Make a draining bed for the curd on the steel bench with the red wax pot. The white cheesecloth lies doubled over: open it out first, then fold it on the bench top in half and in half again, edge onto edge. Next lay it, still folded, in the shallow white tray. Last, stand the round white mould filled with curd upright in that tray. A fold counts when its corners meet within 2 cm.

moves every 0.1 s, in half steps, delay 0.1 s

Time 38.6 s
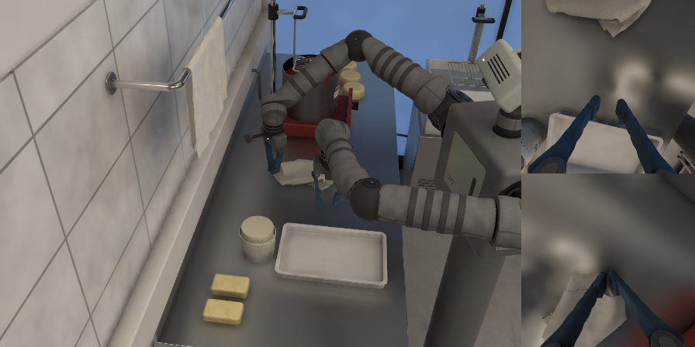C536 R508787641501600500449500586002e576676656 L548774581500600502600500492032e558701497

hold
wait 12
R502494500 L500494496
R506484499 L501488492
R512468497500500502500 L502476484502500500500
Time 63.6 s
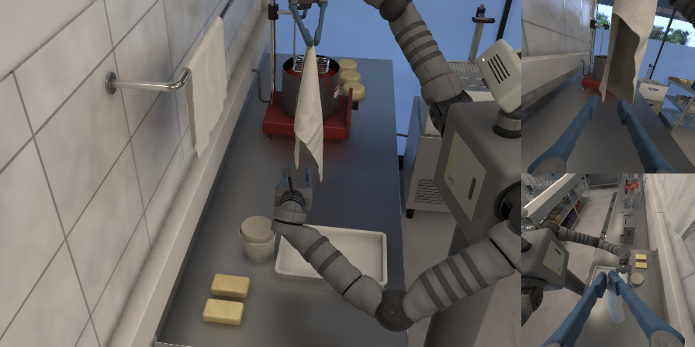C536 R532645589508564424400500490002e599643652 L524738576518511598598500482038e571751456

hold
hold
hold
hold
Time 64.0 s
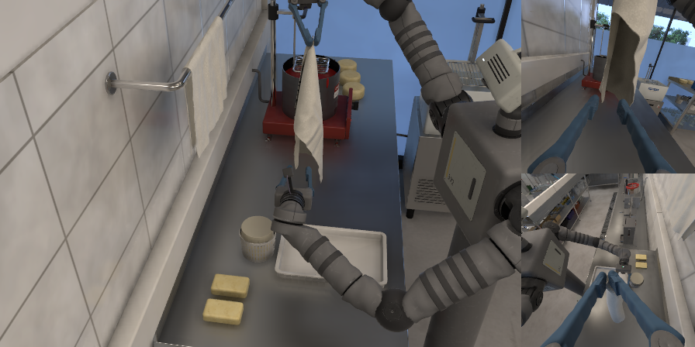C536 R532645589507564424400500490002e599643652 L524738576518511598598500482038e571751456

hold
hold
hold
hold
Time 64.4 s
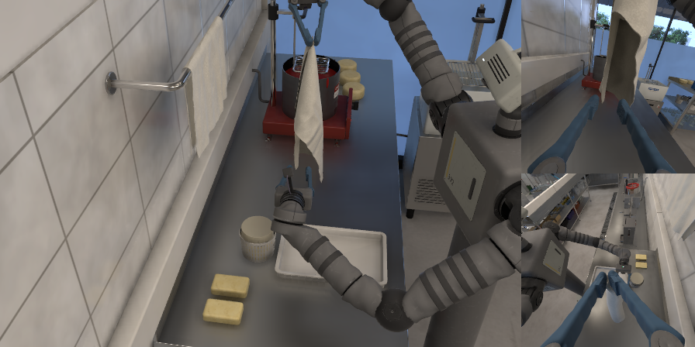C536 R532645589507564424400500490002e599643652 L524738576518511598598500482038e571751456

hold
hold
hold
hold
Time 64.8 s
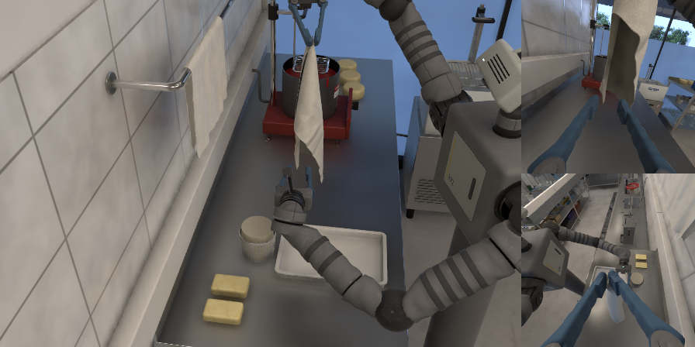C536 R532645589507564424400500490002e599643652 L524738576518511598598500482038e571751456

hold
hold
hold
hold
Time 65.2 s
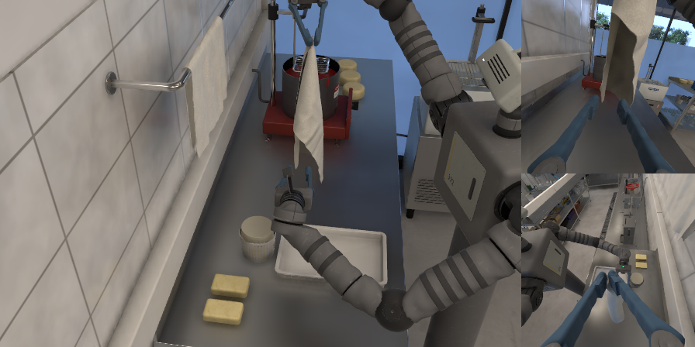C536 R532645589507564424400500490002e599643652 L524738576518511598598500482038e571751456

hold
hold
hold
hold
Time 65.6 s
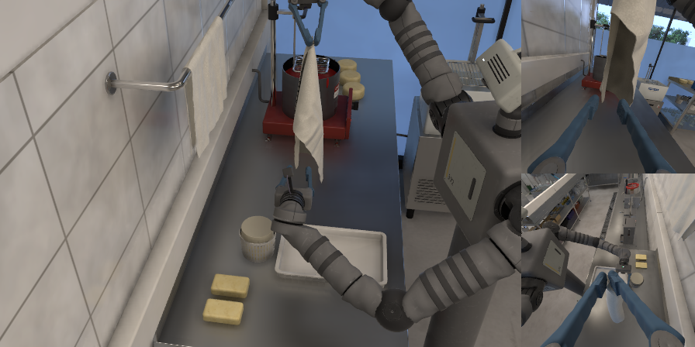C536 R532645589507564424400500490002e599643652 L524738576518511598598500482038e571751456

hold
hold
hold
hold
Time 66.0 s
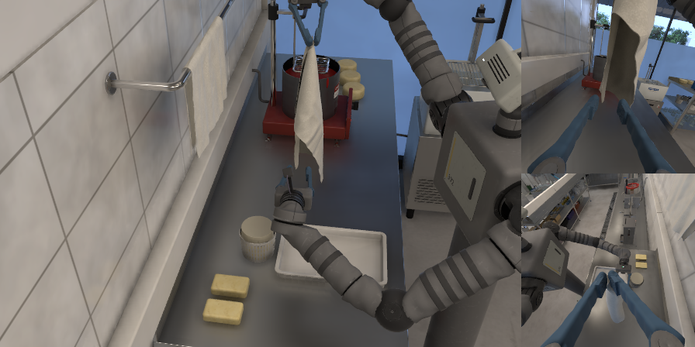C536 R532645589507564424400500490002e599643652 L524738576518511598598500482038e571751456

hold
hold
hold
hold
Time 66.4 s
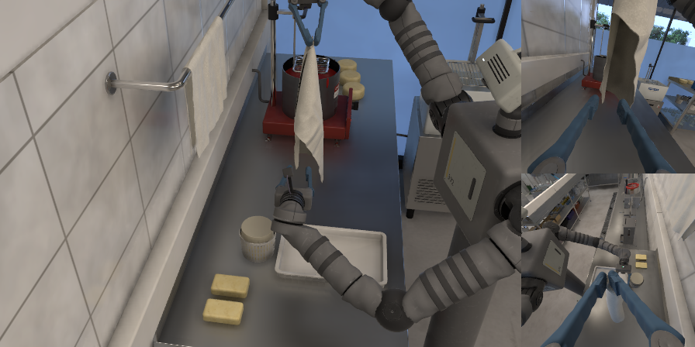C536 R532645589507564424400500490002e599643652 L524738576518511598598500482038e571751456

hold
hold
hold
hold
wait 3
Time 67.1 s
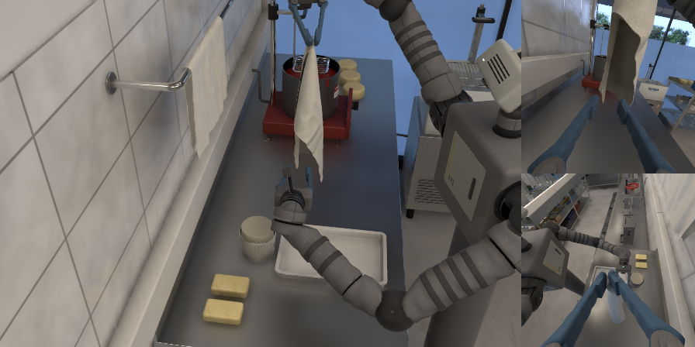C536 R532645589507564424400500490002e599643652 L524738576518511598598500482038e571751456

hold
L500500502
L499502510
L496504518
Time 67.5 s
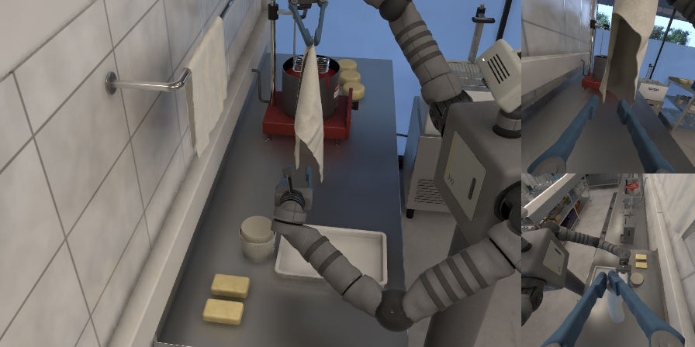C536 R532645589507564424400500490002e599643652 L524738576518511598598500482038e571751456

L493508529
L492510539
L495510544e497502542
L499508542
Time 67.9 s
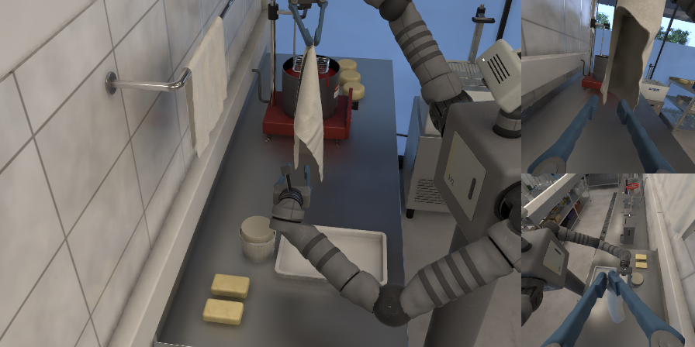C536 R532645589508564424400500490002e599643652 L523739580518511598598500482038e570751460

L504506541
L506504539
L508504537
L508504533
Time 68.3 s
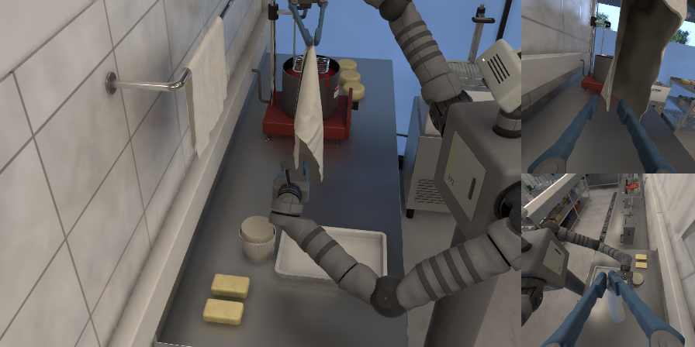C536 R532645589508564424400500490002e599643652 L523740587518510598598500482038e570751467

L503504525
L502502514
hold
hold
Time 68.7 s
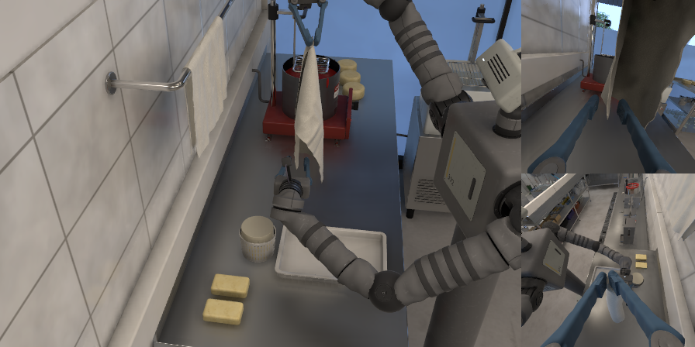C536 R532645589508564424400500490002e599643652 L524741592518511598598500482038e570751470

L500500500
L500500500500500500462
hold
L500500500
hold
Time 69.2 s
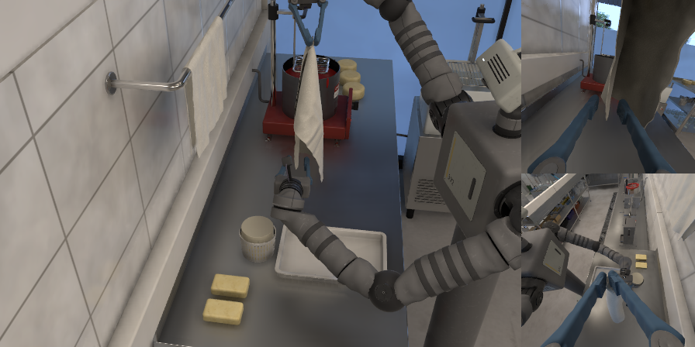C536 R532645589508564424400500490002e599643652 L524741592518511598598500482037e570751470

hold
hold
hold
hold
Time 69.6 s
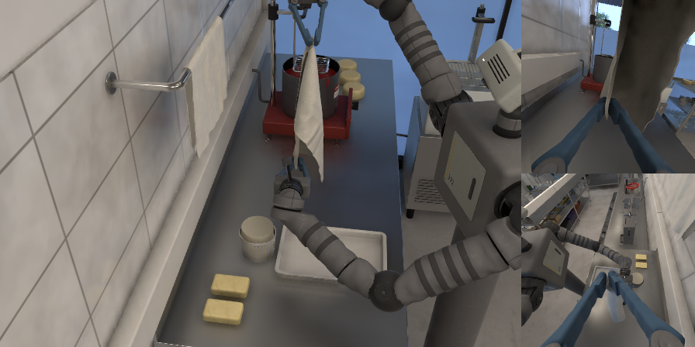C536 R532645589508564424400500490002e599643652 L524741592518511598598500482001e570751470

hold
hold
hold
hold
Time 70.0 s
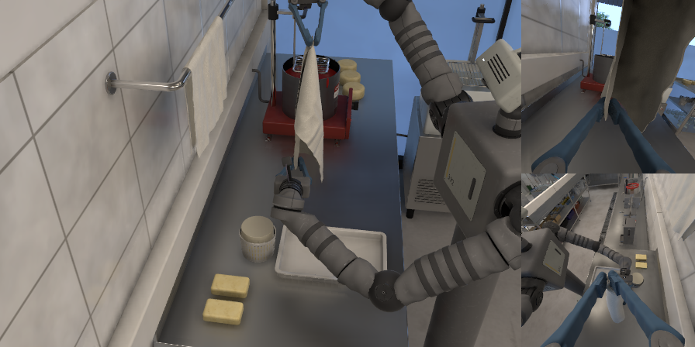C536 R532645589508564424400500490002e599643652 L524741592518511598598500482001e570751470

hold
hold
hold
hold
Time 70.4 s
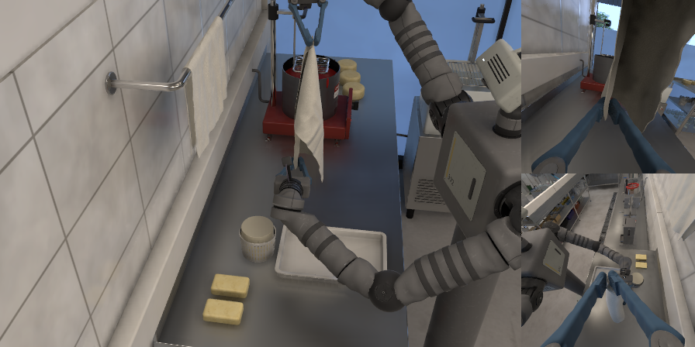C536 R532645589508564424400500490002e599643652 L524741592518511598598500482001e570751470

hold
hold
hold
hold
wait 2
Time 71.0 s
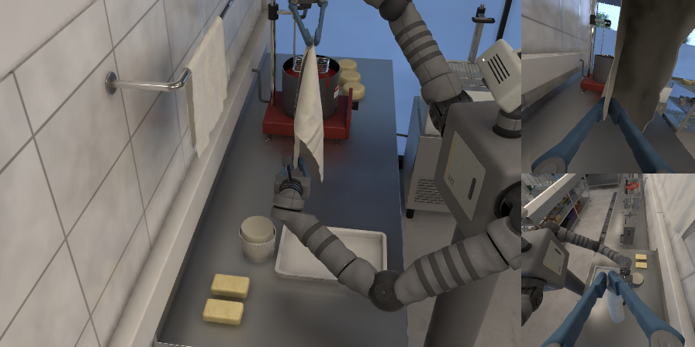C536 R532645589508564424400500490002e599643652 L524741592518511598598500482001e570751470

hold
hold
hold
hold
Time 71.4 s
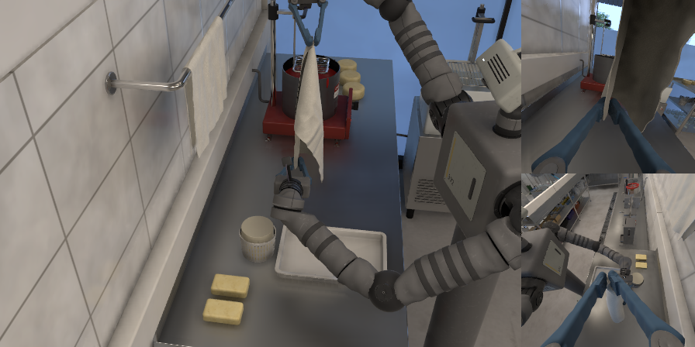C536 R532645589508564424400500490002e599643652 L524741592518511598598500482001e570751470

hold
hold
hold
hold
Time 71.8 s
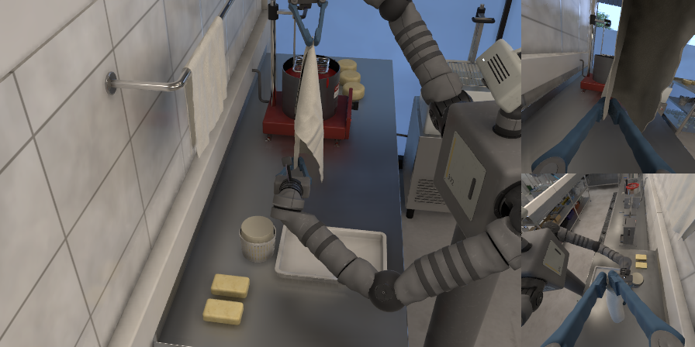C536 R532645589507564424400500490002e599643652 L524741592518511598598500482001e570751470

hold
hold
hold
hold
